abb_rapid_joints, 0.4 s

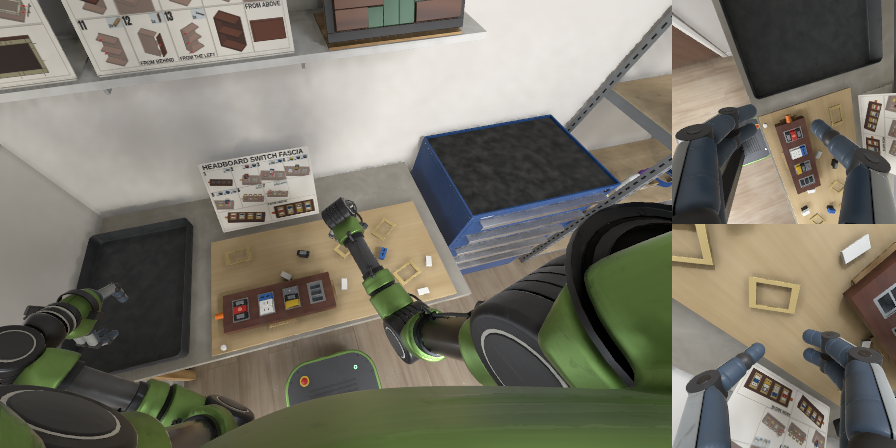R joints -14 6 90 -31 -67 -117, 565 -146 167, 10 9 -99, -75 66 -2, 41, tips 0 -30 145, 12 28 146, -12 29 146. L joints 54 -7 138 44 -100 122, 353 445 374, 20 12 -97, 92 -36 15, 59, tips 0 39 145, 12 -38 147, -12 -38 146. Torso joints 840. Base. Head -14 59. Camera 98 -15 1010, 50 -12 -86, -24 -97 0
T_ROB_R: MoveAbsJ [-13.8,5.7,89.8,-31.1,-67.2,-117.1], vmax, fine, tool0;
T_ROB_R: g_MoveTo 41.4;
T_ROB_R: Set_thumb [0.0,-29.9,145.4];
T_ROB_R: Set_index [11.5,28.4,146.3];
T_ROB_R: Set_middle [-11.5,28.7,146.4];
T_ROB_L: MoveAbsJ [54.2,-7.1,138.2,44.5,-100.4,121.8], vmax, fine, tool0;
T_ROB_L: g_MoveTo 59.5;
T_ROB_L: Set_thumb [0.0,38.8,145.5];
T_ROB_L: Set_index [11.5,-37.9,146.8];
T_ROB_L: Set_middle [-11.5,-37.6,146.5];
Set_torso [839.7];
Set_base [0.0,0.0,0.0];
Set_head [-13.9,58.9];

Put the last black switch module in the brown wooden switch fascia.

T_ROB_R: MoveAbsJ [-25.4,13.1,70.9,-29.8,-55.6,-116.9], vmax, fine, tool0;
T_ROB_R: g_MoveTo 41.5;
T_ROB_R: Set_thumb [0.0,-30.0,145.4];
T_ROB_R: Set_index [11.5,29.0,146.3];
T_ROB_R: Set_middle [-11.5,28.8,146.4];
T_ROB_L: MoveAbsJ [58.8,-6.4,138.7,45.4,-102.2,120.8], vmax, fine, tool0;
T_ROB_L: Set_thumb [0.0,38.5,145.5];
T_ROB_L: Set_index [11.5,-38.0,146.9];
T_ROB_L: Set_middle [-11.5,-38.0,146.5];
Set_base [0.0,-0.2,0.0];
Set_head [-13.7,59.0];
